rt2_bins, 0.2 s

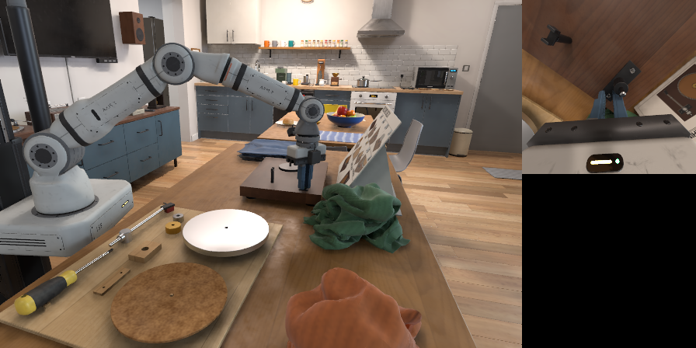R 741 99 62, 0 0 -100, 83 55 0, 13. Base. Camera 649 -790 401, -4 94 -33, 100 5 2

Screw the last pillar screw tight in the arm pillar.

0 128 128 128 128 128 129 236 128 128 128
